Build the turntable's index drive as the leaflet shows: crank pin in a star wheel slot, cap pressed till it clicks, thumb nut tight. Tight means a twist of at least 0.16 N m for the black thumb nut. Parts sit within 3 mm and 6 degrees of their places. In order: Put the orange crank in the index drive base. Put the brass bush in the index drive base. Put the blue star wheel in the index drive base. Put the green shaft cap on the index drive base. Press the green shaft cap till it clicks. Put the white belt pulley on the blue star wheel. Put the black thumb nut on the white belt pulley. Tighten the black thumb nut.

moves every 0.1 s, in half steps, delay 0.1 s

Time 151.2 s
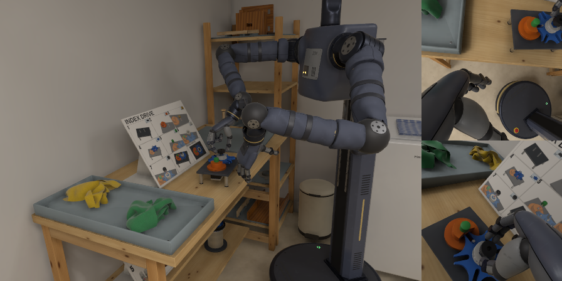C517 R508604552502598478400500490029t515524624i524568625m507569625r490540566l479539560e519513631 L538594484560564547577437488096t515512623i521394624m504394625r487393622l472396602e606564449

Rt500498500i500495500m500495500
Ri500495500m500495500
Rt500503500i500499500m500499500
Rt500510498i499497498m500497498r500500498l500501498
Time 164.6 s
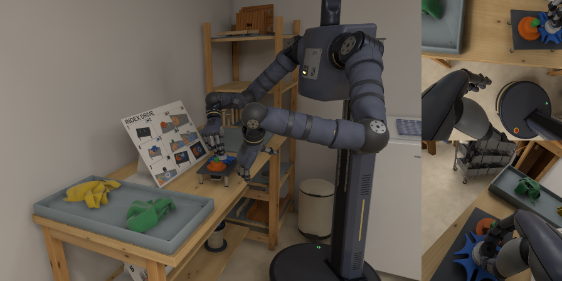C517 R508605551521597491464500407022t514525625i524562625m506563625r490543556l478542551e546570644 L538594484560564547577437488096t515512623i521394624m504394625r487393622l472396602e605564449

R498500504502520502500e555554453
R498500504502520500500e553546449
R498500502500518500500e549538451
R500500502500518500500e545532455
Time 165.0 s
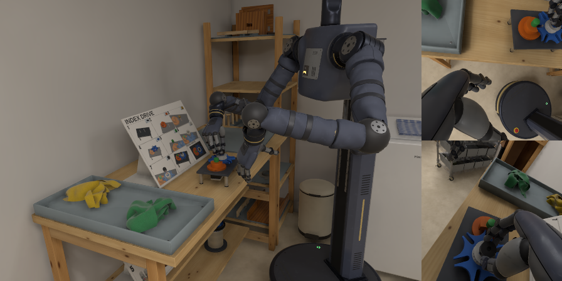C517 R507605551520597489450500413022t515525624i524562625m506563625r490543556l478542551e559582634 L538594484560564547577437488096t515512623i521394624m504394625r487393622l472396602e606564449

R500500504502518500500e541526457
R498500504502512500500
hold
hold
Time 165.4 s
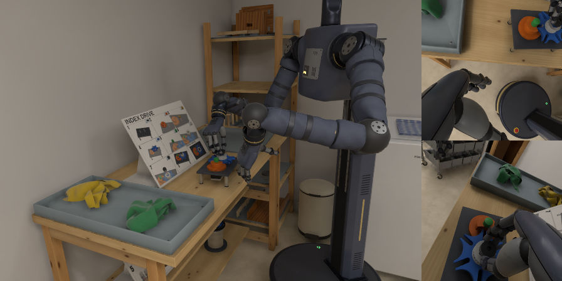C517 R507605551519597487442500419022t515526624i524563625m506563625r490543556l478542551e567588626 L538594484560564548577437488096t515512623i521394624m504394625r487393622l472396602e606564449

R500500502500496502500t501512497i498492498m500493497
R500500502500492502500t500504499i499497499m500497499
R498500502500486500500t500499500i500501500m500501500
R498500502500474500500t500498500i500502500m500502500
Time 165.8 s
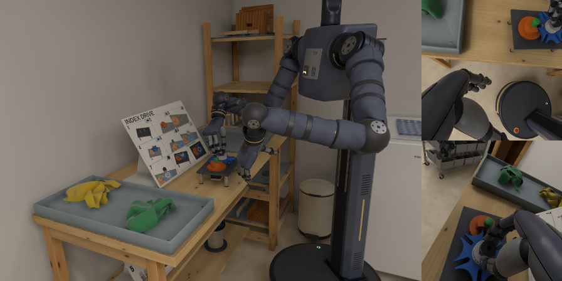C517 R507605551518598488445500417023t515525624i524564626m506564626r490543556l478542551e567587626 L538594484560564547577437488096t515512623i521394624m504394625r487393622l472396602e606564449

R498500500500442500500t499497500i500503500m500503500
R500500496500408498500t499496500i500503500m500504500
R500500494500394498500i500507500m500507500r500499502l500499501e392424497
R500498492498392500500t500499500r500498506l501498505e390410487
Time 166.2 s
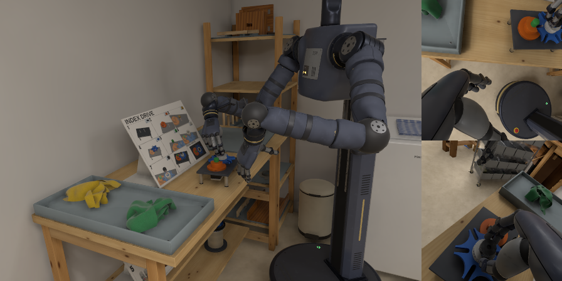C517 R507605551522597499493501400031t515521625i525568626m506568626r490543556l478542551e556581626 L538594484560564547577437488096t515512623i521394624m504394625r487393622l472396602e605564449

R500498496498392500500i499503500m500503500r500499505l500499504e399400469
R504498496498392498500r500499503l501499506e411394448
R502498498500394498500r501498504e430392428
R502498498500394500500l501499504e452402409
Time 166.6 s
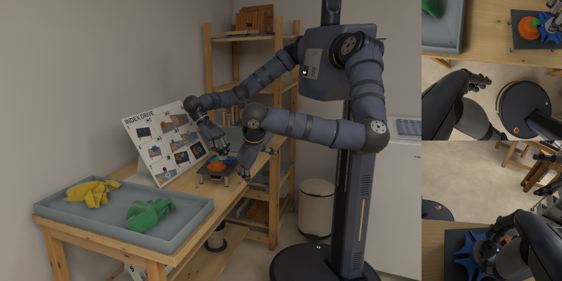C517 R508605551517597515568500427036t515521624i524572626m506572626r490541561l478540556e534560619 L538594484560564547577437488096t515512623i521394624m504394625r487393622l472396602e606564449

R502498498500394500500r500499503l500500502e477420399
R504498498500394500500e494434404
R504498500500394500500r500501501e504448418
R502498502500394500500r500501501
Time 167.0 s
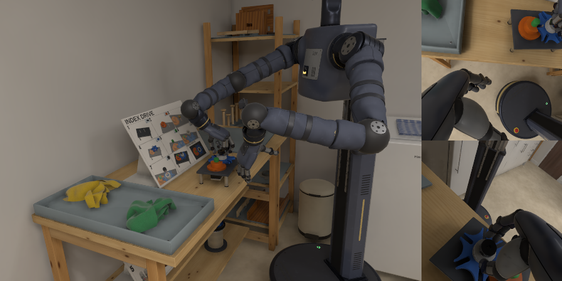C517 R508605551500598522600500499036t515521624i524572626m506572626r490539565l478539559e527542599 L538594484560564547577437488096t515512623i521394624m504394625r487393622l472396602e605564449

R504498502500394500500
R504500502500392500500
R504500504500392500500
R504500504502394500500e490488520
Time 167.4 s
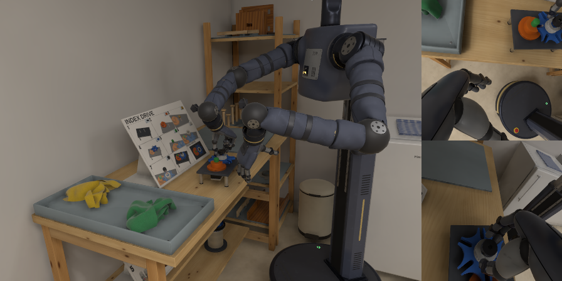C517 R508605551484598515569500572036t515521624i524572626m506572626r490540566l478539559e528537591 L538594484560564547577437488096t515512623i521394624m504394625r487393622l472396602e605564449

R504500506502394500500e487500534
R502500506500394500500e485502548
R500500504500396500500
R498500504500396500500e479472551
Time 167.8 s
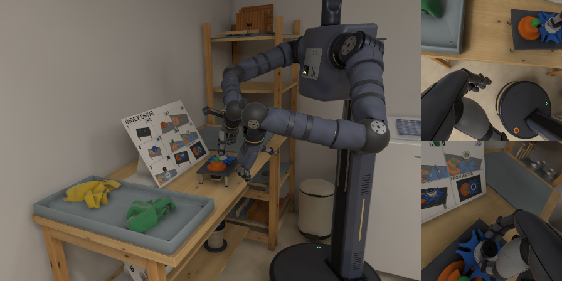C517 R508605551477597499495500600036t515521624i524572626m506572626r490540566l478539559e525535599 L538594484560564548577437488096t515512623i521394624m504394625r487393622l472396602e606564449

R498500504500394500500
R498500504500394500500
R498498504500394500500
R498500504500394498500
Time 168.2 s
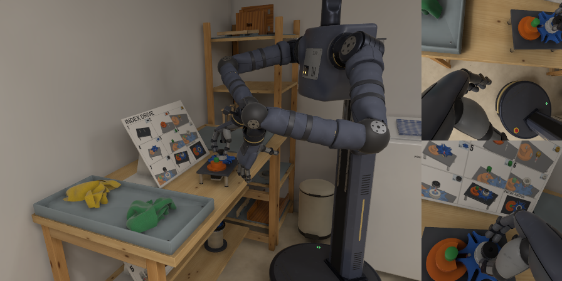C517 R507605551485597483424500565036t515521624i524572626m506572626r490540566l478539559e520527611 L538594484560564548577437488096t515512623i521394624m504394625r487393622l472396602e606564449

R498500504500394498500
R498498502500402500500
R498498500500440500500
R498500500498480500500
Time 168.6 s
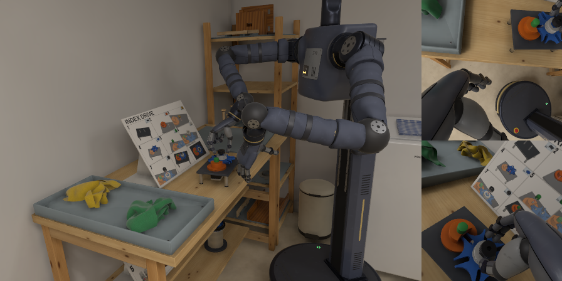C517 R508605552500598478400500497036t515521624i524572626m506572626r490540566l478539559e519516628 L538594484560564547577437488096t515512623i521394624m504394625r487393622l472396602e606564449

hold
hold
Rt500505500i500494500m500495500
Ri500493500m500494500
